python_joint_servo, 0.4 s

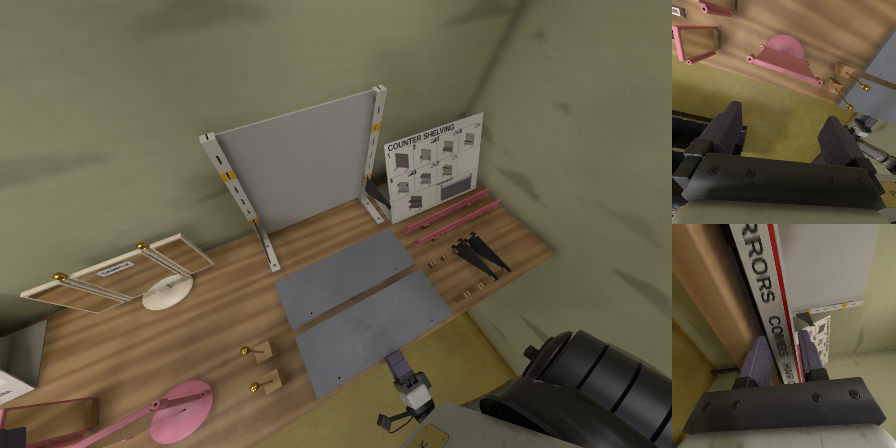R joints -27 38 -68 113 -105 -86 21, 138 -175 31, 99 -14 1, -1 0 100, 35. L joints -12 121 20 131 117 -76 46, 351 341 409, 0 0 -100, 0 -100 0, 94. Torso joints 381. Head -35 58. Camera 217 -40 736, 43 -30 -85, -57 -82 0
right.servo_j([-0.464, 0.658, -1.195, 1.964, -1.838, -1.496, 0.362])
right.gripper.move(0.035)
left.servo_j([-0.205, 2.104, 0.357, 2.284, 2.048, -1.321, 0.803])
left.gripper.move(0.094)
torso.move(0.381)
head.move(-0.610, 1.012)

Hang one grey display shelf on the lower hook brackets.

right.servo_j([-0.450, 0.662, -1.182, 1.972, -1.818, -1.479, 0.357])
head.move(-0.607, 1.012)
